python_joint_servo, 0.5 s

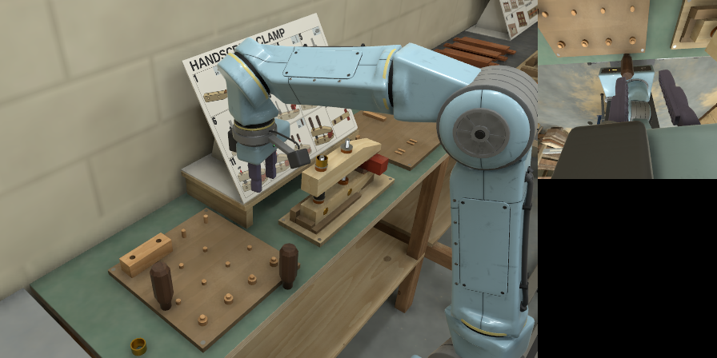R joints 12 7 20 94 -33 98 -31, 460 40 197, -4 -2 -100, 16 -99 1, 36. Torso joints 300. Base. Camera 16 533 665, 53 -63 -57, -76 -65 0
arm.servo_j([0.205, 0.120, 0.354, 1.639, -0.583, 1.719, -0.535])
arm.gripper.move(0.036)
torso.move(0.300)
base.move(0.000, 0.000, 0.000)

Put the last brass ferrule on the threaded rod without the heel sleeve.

arm.servo_j([0.016, 0.262, 0.511, 1.565, -0.710, 1.886, -0.378])
